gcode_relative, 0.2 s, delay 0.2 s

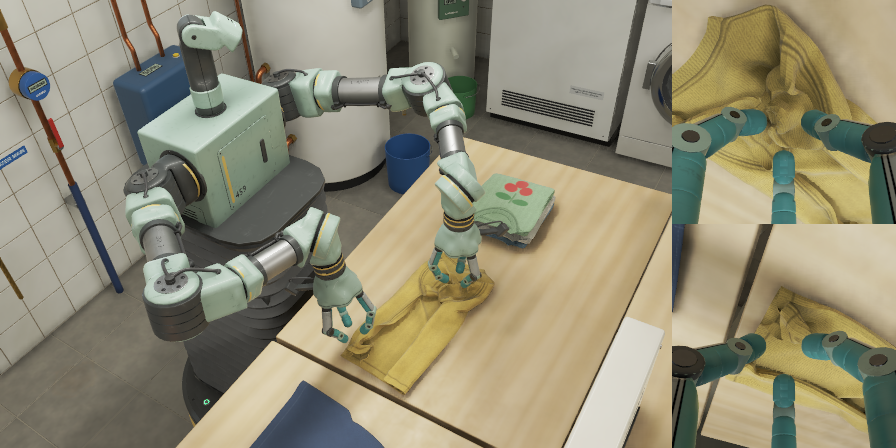R 468 -168 881, 21 0 -98, 9 100 2, 31, tips 0 -24 146, 20 12 147, -20 12 147. L 576 75 863, 0 0 -100, 94 -34 0, 31, tips 0 23 146, 20 -12 147, -20 -12 147. Base. Camera 1004 -841 1900, -47 59 -65, 82 56 -9

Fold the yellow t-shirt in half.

T1 G91 G1 X0.0 Y0.0 Z0.0 A0.0 B0.0 C0.0 S31.5
T2 G91 G1 X3.9 Y-3.6 Z4.5 A0.0 B0.1 C-8.0 S30.8
